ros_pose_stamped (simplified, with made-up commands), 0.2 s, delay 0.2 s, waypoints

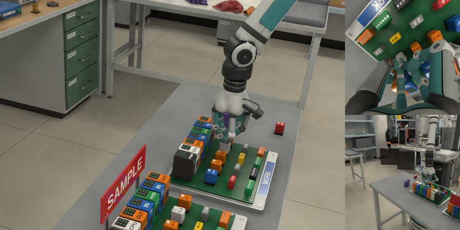R 465 234 69, 0 0 -100, 100 0 0, 1, tips 0 -7 147, 26 -9 109, 5 6 147, -10 4 146, -25 -8 108. Base. Camera 301 1332 685, 25 -85 -46, -94 -32 8
pose: {position: {x: 0.4646, y: 0.2342, z: 0.0686}, orientation: {x: -0.707, y: -0.707, z: -0.001, w: 0.000}}
gripper: {position: 0.0012}
thumb: {thumb_x: 0.0000, thumb_y: -0.0074, thumb_z: 0.1467}
index: {index_x: 0.0256, index_y: -0.0085, index_z: 0.1087}
middle: {middle_x: 0.0053, middle_y: 0.0060, middle_z: 0.1466}
ring: {ring_x: -0.0098, ring_y: 0.0037, ring_z: 0.1463}
little: {little_x: -0.0254, little_y: -0.0084, little_z: 0.1081}
base: {forward: 0.0000, left: 0.0000, turn_left: 0.000}

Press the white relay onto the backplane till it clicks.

pose: {position: {x: 0.4634, y: 0.2318, z: 0.0490}, orientation: {x: -0.707, y: -0.707, z: 0.001, w: 0.000}}
gripper: {position: 0.0001}
thumb: {thumb_x: 0.0000, thumb_y: -0.0078, thumb_z: 0.1461}
index: {index_x: 0.0257, index_y: -0.0087, index_z: 0.1089}
middle: {middle_x: 0.0048, middle_y: 0.0063, middle_z: 0.1466}
ring: {ring_x: -0.0086, ring_y: 0.0037, ring_z: 0.1461}
little: {little_x: -0.0255, little_y: -0.0079, little_z: 0.1087}
base: {forward: 0.0004, left: 0.0000, turn_left: -0.001}
